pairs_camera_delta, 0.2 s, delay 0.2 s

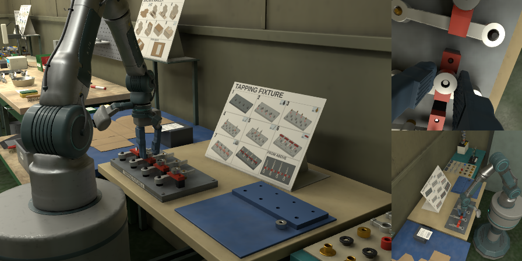R -171 80 1509, 3 96 27, -87 16 -47, 26. Base. Camera 560, -3 -96 -28

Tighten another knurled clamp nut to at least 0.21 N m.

position x=-1 y=-4 z=+12 rotation rx=+1.9 ry=+52.7 rz=+14.9 grip=-26 | base forward=+0 left=+0 turn_left=+0.0
